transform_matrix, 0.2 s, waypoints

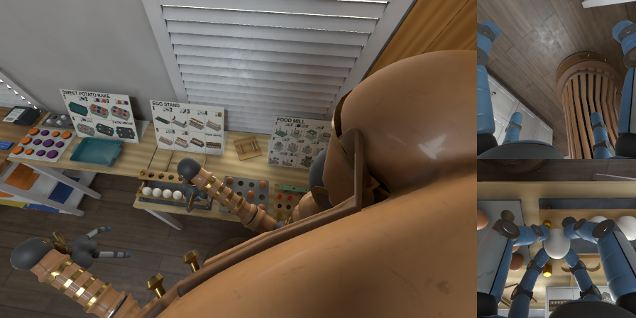R 440 -59 129, 3 0 -100, 100 6 3, 37, tips 0 -28 178, 29 0 178, 0 29 178, -28 0 178. L 435 418 131, 0 0 -100, 86 -50 0, 195, tips 0 110 179, 110 0 179, 0 -110 179, -110 0 179. Base. Camera 89 -36 990, 42 -28 -86, -56 -83 0
right matrix: -0.062 0.998 0.027 0.440 0.998 0.062 0.000 -0.059 -0.002 0.027 -1.000 0.129; gripper: 0.037; thumb: 0.000 -0.028 0.178; index: 0.029 0.000 0.178; middle: 0.000 0.029 0.178; ring: -0.028 0.000 0.178
left matrix: 0.502 0.865 -0.002 0.435 0.865 -0.502 -0.002 0.418 -0.003 -0.001 -1.000 0.131; gripper: 0.195; thumb: 0.000 0.110 0.179; index: 0.110 0.000 0.179; middle: 0.000 -0.110 0.179; ring: -0.110 0.000 0.179
base: 0.000 0.000 0.000

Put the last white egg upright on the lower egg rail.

right matrix: -0.062 0.998 0.006 0.451 0.998 0.062 0.001 -0.038 0.001 0.006 -1.000 0.116; gripper: 0.022; thumb: 0.000 -0.022 0.175; index: 0.019 0.000 0.174; middle: 0.000 0.018 0.174; ring: -0.019 0.000 0.174
left matrix: 0.502 0.865 -0.002 0.435 0.865 -0.502 -0.002 0.418 -0.003 0.000 -1.000 0.131
